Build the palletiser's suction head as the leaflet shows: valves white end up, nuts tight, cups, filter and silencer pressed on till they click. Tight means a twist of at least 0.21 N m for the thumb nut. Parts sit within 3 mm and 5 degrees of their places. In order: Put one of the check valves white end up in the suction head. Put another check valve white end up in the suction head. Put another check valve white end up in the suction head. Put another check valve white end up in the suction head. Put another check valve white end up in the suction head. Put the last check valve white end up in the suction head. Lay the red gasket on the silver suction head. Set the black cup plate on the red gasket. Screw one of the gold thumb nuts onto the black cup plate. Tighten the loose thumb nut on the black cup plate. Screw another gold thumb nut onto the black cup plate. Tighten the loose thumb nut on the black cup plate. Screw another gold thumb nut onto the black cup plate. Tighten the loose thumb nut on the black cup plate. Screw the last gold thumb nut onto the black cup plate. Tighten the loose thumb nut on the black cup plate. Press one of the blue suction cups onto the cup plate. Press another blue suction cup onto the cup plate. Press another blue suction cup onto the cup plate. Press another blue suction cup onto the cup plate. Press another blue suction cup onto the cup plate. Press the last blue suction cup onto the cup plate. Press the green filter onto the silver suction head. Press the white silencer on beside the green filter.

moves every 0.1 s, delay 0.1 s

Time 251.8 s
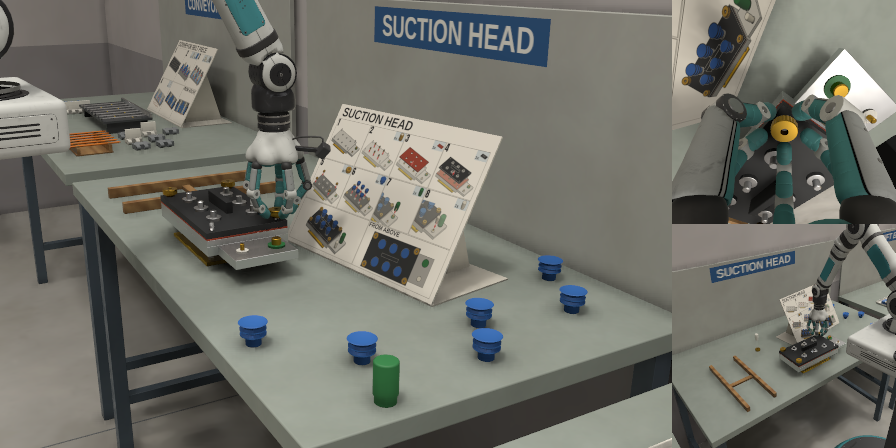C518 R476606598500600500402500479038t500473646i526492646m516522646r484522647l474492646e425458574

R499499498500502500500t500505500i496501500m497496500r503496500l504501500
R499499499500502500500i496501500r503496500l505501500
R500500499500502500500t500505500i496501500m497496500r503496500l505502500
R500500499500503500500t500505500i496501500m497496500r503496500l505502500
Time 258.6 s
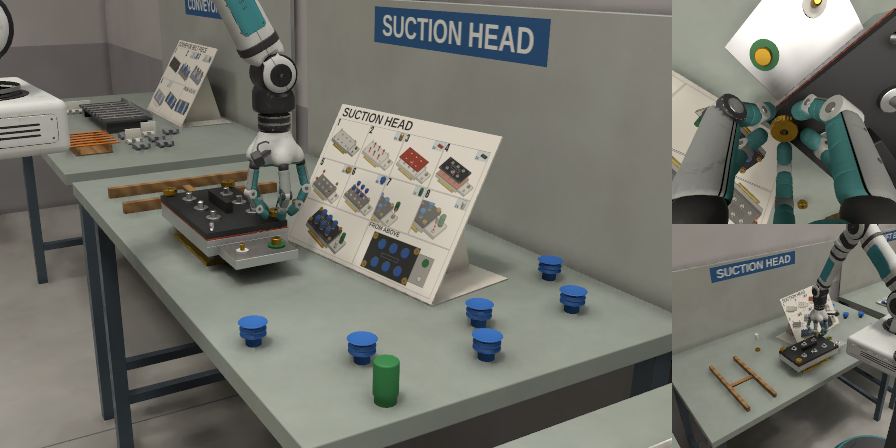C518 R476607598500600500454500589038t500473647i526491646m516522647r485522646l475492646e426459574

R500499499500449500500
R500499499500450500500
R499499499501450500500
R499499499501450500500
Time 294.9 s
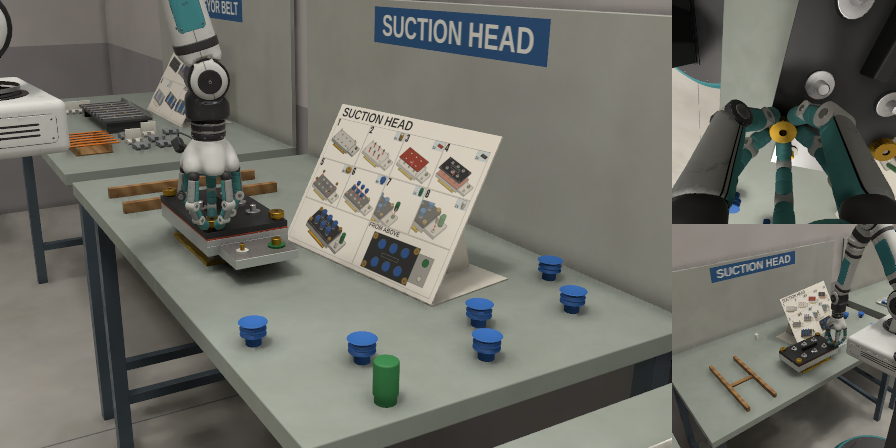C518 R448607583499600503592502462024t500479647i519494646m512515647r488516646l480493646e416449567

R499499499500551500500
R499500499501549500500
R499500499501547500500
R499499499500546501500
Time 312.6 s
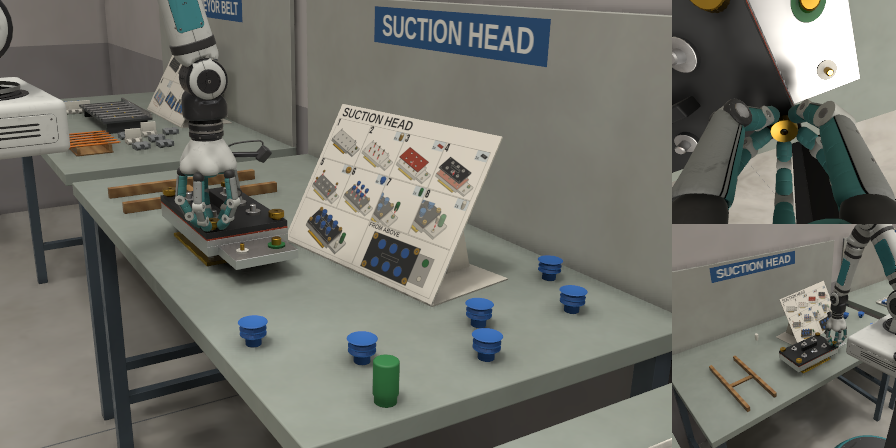C518 R448607583500600501425501434028t500478647i521493647m513518647r487518647l479493646e416449568

R499499499500451500500t500494500i506498500m503505500r497504500l494499500
R499499499500450499500i505499500m502504500l496499500
R500499499500449499500t500498500i503499500
R500500499500449500500i501500500
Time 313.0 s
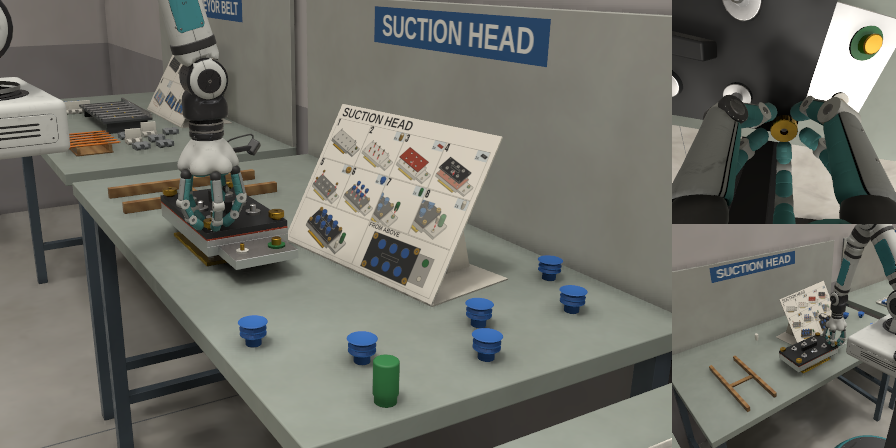C518 R448607583501600501495501400038t500473647i525492647m516522647r484522647l474492646e416448568

R500500499500450500500
R499499499500450500500
R499499499500450500500
R499499499500450499500
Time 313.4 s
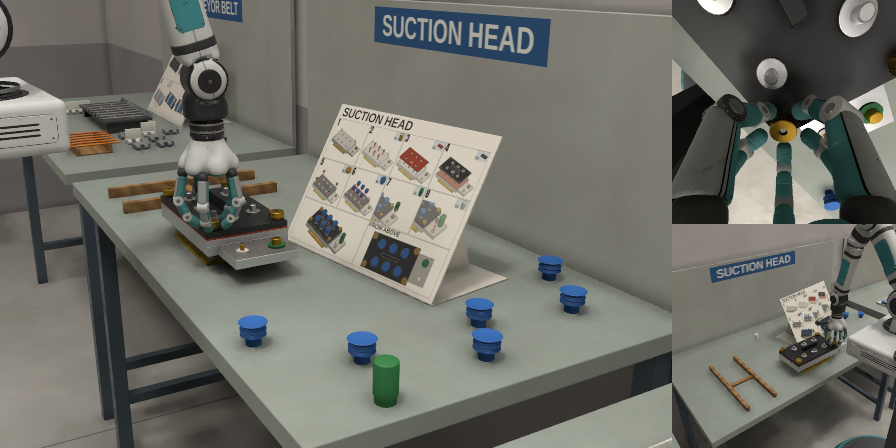C518 R448607583500600501559500419038t500473647i526492647m516522647r484522647l474492646e416449568

R500499499500450499500
R500499499500449500500
R500500499500449500500
R499500499500450500500
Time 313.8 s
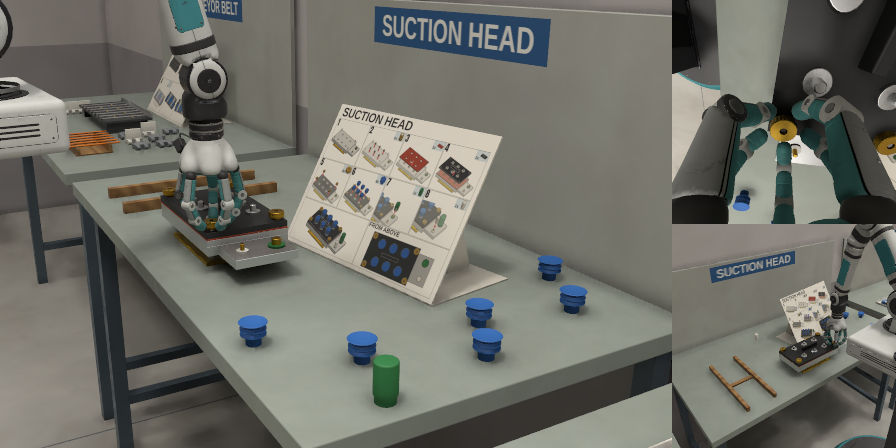C518 R448607583500600501600500493038t500473647i526492647m516522647r484522647l474492646e416449568

R499499499500450500500
R500499499500450499500
R500499499500450499500
R499499499500450500500
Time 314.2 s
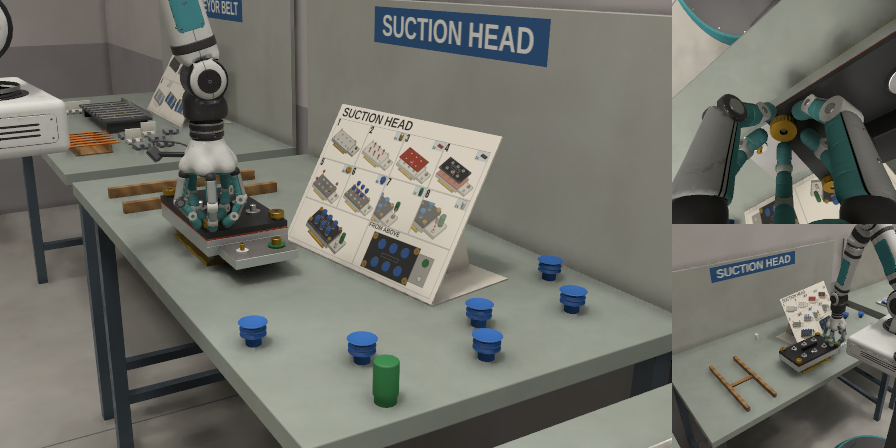C518 R448607583500600501582499557038t500473647i526492647m516522647r484522647l474492646e416449568

R499499499500450500500
R500499499500449499500
R500499499500449499500
R499499499500450500500
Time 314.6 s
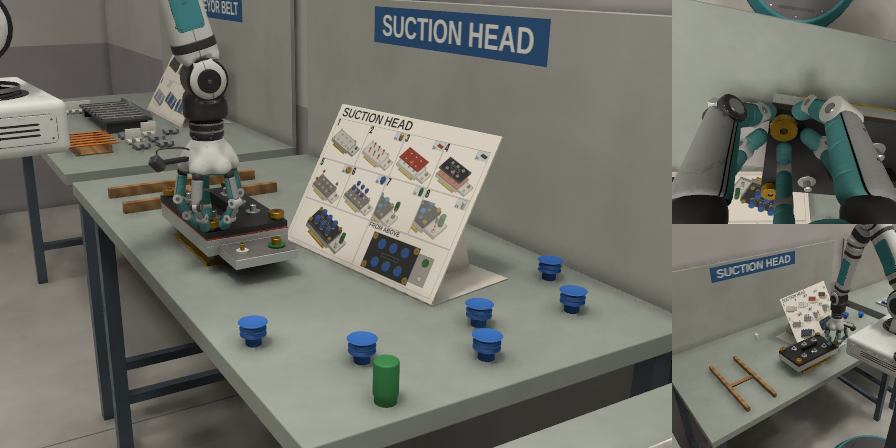C518 R448607583500600501519499598038t500473647i526492647m516522647r484522647l474492646e416449568

R499500499500450500500
R500500499500450499500
R500499499500450499500
R499499499500450499500
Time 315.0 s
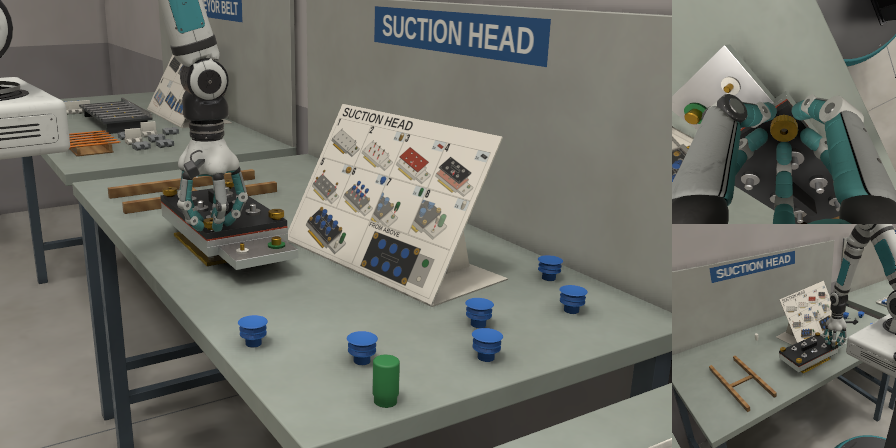C518 R448607583500600501445499583038t500473647i526492647m516522647r484522647l474492646e416449568

R499499499500449499500
R499499499500449500500
R500499499500450500500
R500500499500457499500
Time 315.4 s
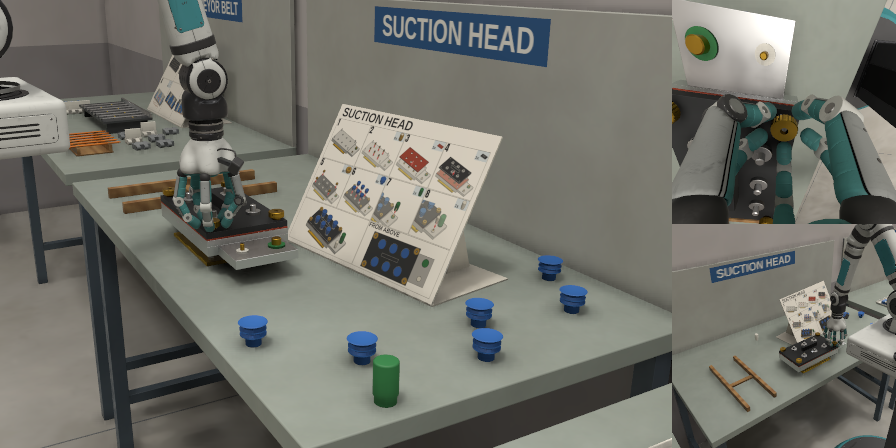C518 R448607583500600501402500521038t500473647i526492647m516522647r484522647l474492646e416449568

R499500499500476499500
R499499499500492500500
hold
hold
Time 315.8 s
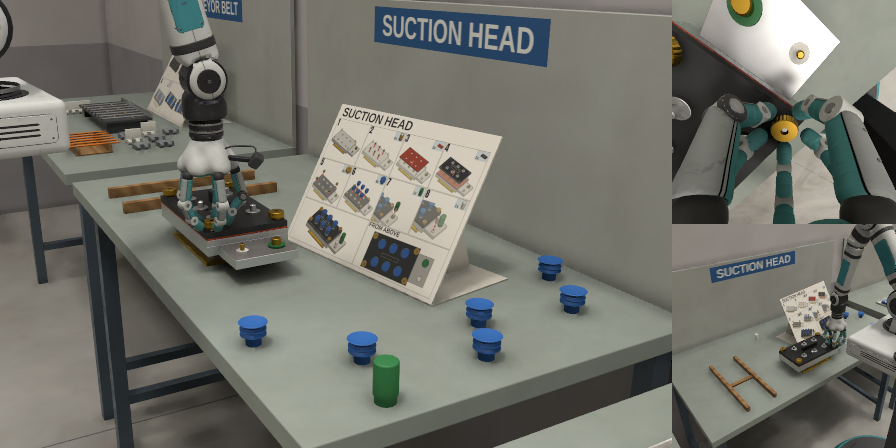C518 R448607583500600501402500479038t500473647i526492647m516522647r484522647l474492646e416449568

R500499499500502500500t500503500i497501500m498497500r502497500l502500501
R500499499500503500500t500505500i495502500m497495500r504495500l504501501
R499500499500503500500t500505500i495502500m497495500l505501500
R499500499500503500500t500505500i494502500m496495500r504495500l506502500
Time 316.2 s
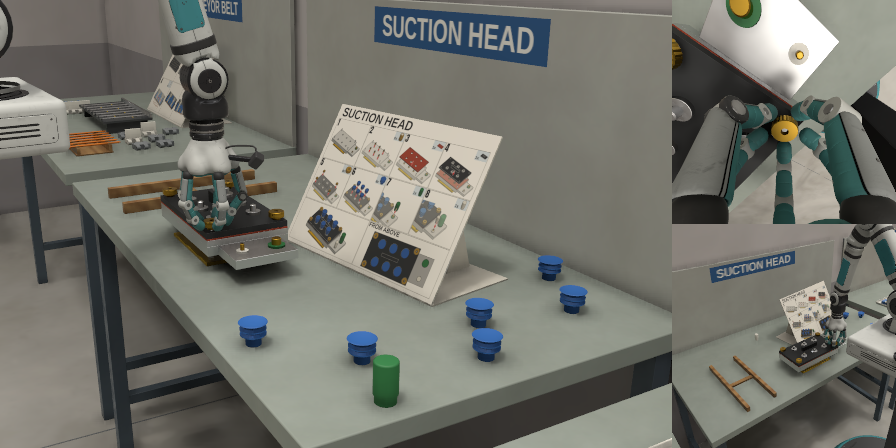C518 R448607583500600501402500482033t500476647i524492647m514520647r486520647l476492647e416449568

Rt500505499i494502499m496495499r504495499l506502499
R500499499500506500500t500500499i499500499m499499499r501498499l506502499
R500499499500523500500t500503499i495501498m497496498r503495498l504501498
R500499499500541500500t500506497i491503495m494492495r505491495l508502496
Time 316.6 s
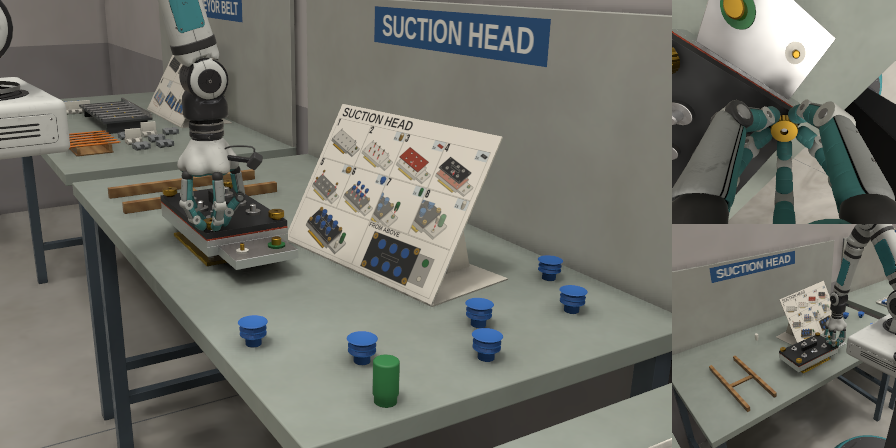C518 R448607583500600500401500488026t500479647i521493648m513517648r488517648l480493647e416449568

R499499499500549500500t500510496i486505493m491488493r508488493l512504493
R499499499501550500500i486506493m490488492r508487492l512504493
R500499499501550500500
R500499499500550500500i487506493m491489493
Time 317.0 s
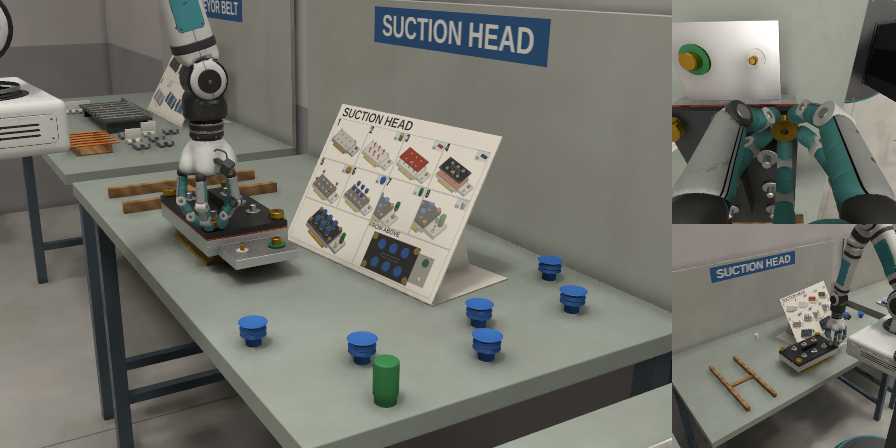C518 R448607583500600501416500554024t500480647i520493647m512516647r489517647l481494647e416449568

R500499499500550500500
R500499499500550501500
R499499499501551501500
R499499500500551500500
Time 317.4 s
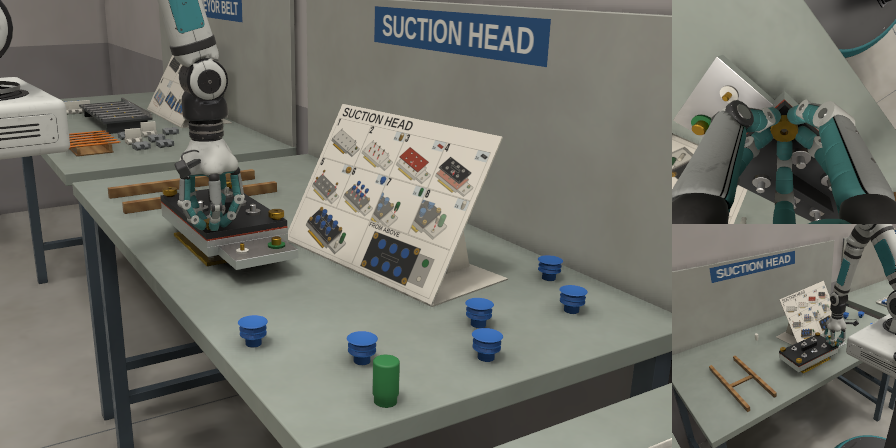C518 R448607583500600500476500597024t500480647i519493647m512516647r489517647l481494647e416449568

R499499500500550500500
R500499499500550500500
R500499499501550500500
R500499500501550500500
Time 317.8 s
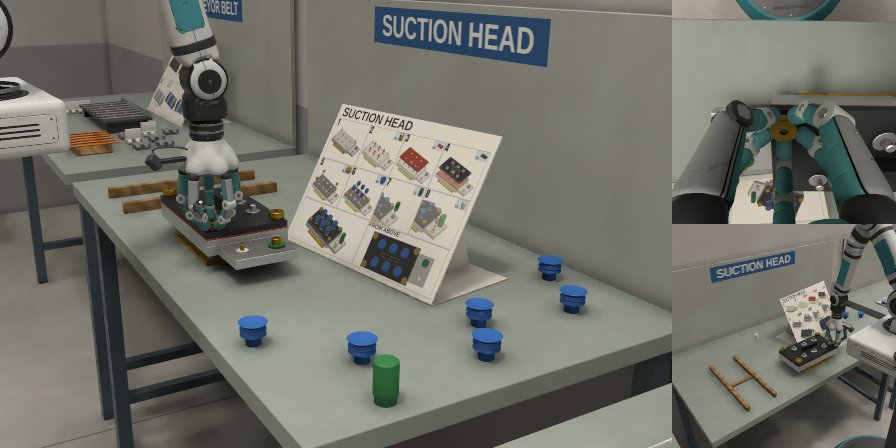C518 R448607583500600500551500586024t500480647i519493647m512516647r489516647l481493646e416449568

R500499499500551500500t500509495i488507493m492489493l512504494
R500499499500551500500
R500499500501550500500
R500499499501550500500
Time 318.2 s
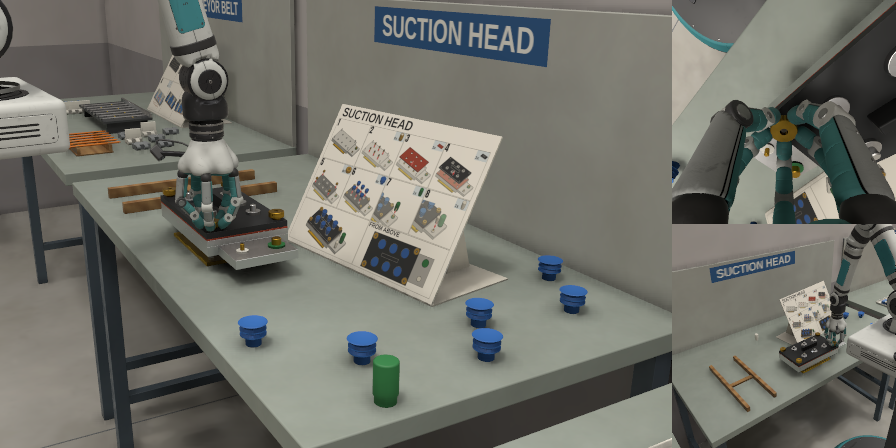C518 R448607583500600500597500526024t500480647i519493647m512516647r488516647l481493647e416449568

R500499499500550500500
R500499500500550500500
R500499499501550500500
R500499499501551500500
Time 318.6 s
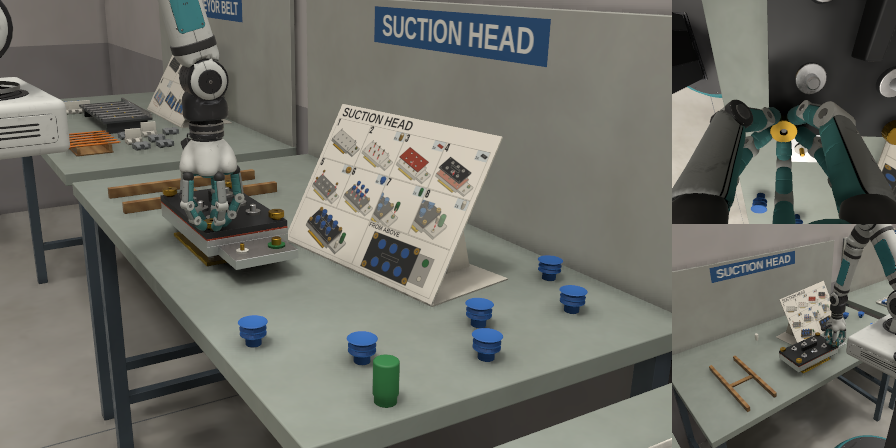C518 R448607583500600500587500451024t500480646i519494647m511516647r488516647l481493647e416449568

R500499499501551500500
R500499499500550500500
R500499500500550500500
R500499500500550500500
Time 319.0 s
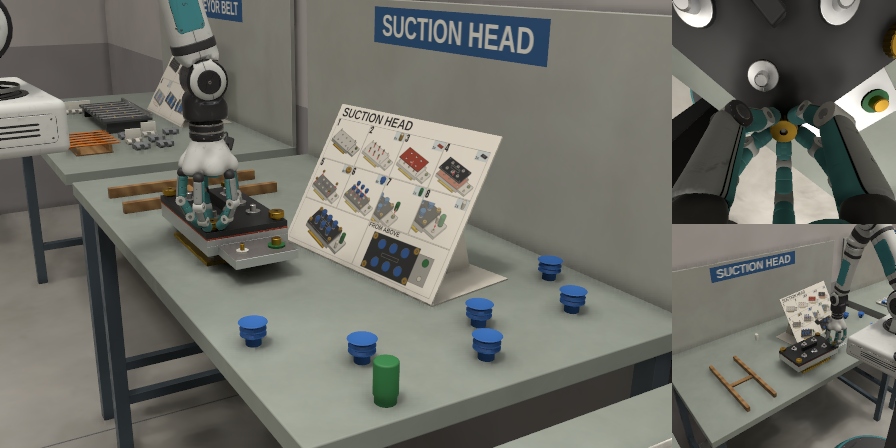C518 R448607583500600500519500402024t500480646i519494647m511516647r488516647l481493647e416449568

R500499499501550500500
R500499499501550500500i488505494m493488493l512505493
R499499499500551500500
R499499499500546500500
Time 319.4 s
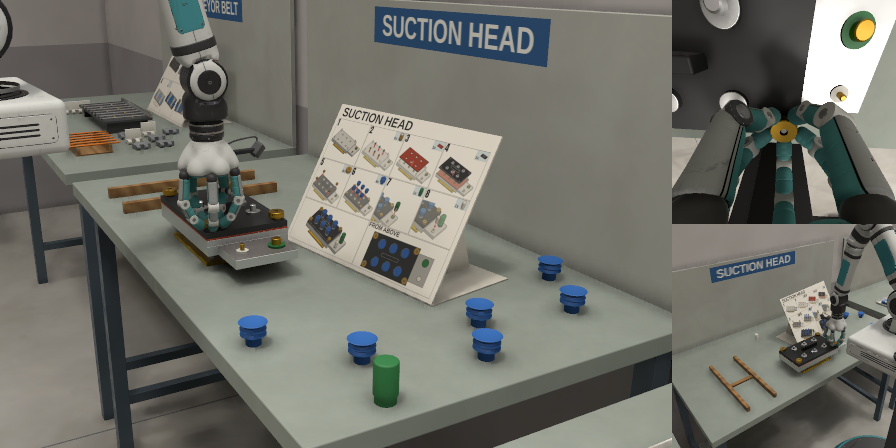C518 R448607583500600501454501411024t500480646i519494647m511516647r488516647l481493647e416449568

R500499499500527500500
hold
Rt500508497i490505495m494490494r507489494l510503495
Rt500508496i489506494m493489493r507488493l511504494
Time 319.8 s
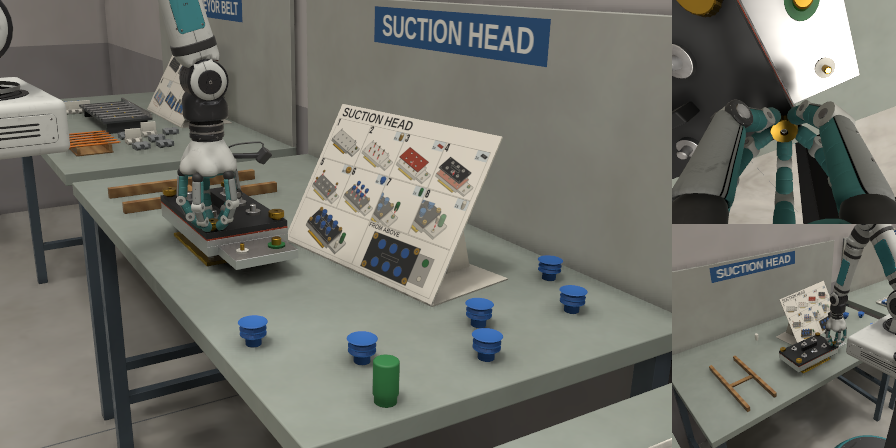C518 R448607583500600500421500439024t500480646i519494647m512516647r489517647l481494646e416449568

Rt500505498i493504497m496493497r504492496l507502497
R500499499501499500500t500501499i498501499m499498499r501498499l502501499
R500499499501498500500t500499500i500499500m501500500r500501500l499500500
R499499499500497500500i501500500
R499499499500492500500t500499500i501500500m500500499r500500499
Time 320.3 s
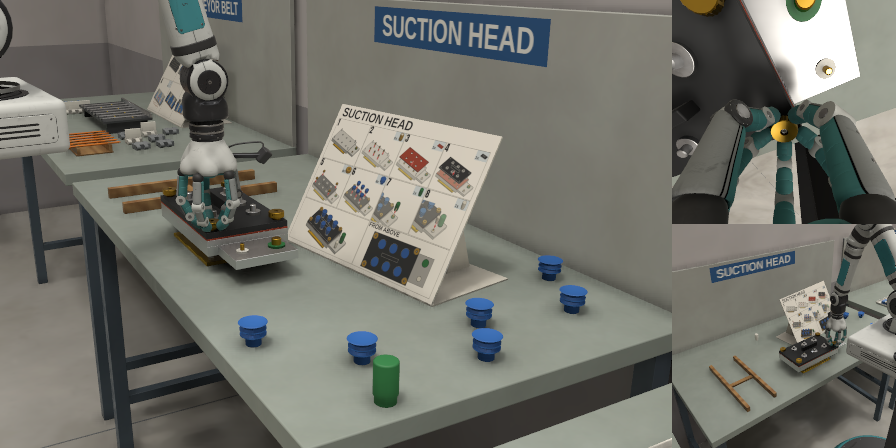C518 R448607583500600501422501438027t500479647i520493647m513517647r488518648l480493647e416449568

R499499499500475500500m500500499r500500499l499500499
R500499499500458499500t500497499i503499499m502502499r498503499l497499499
R500499499500451499500t500494500i505498500m504505500r496505500l495498500
R499499499500450500500t500495500i504498500m503504500r496505500
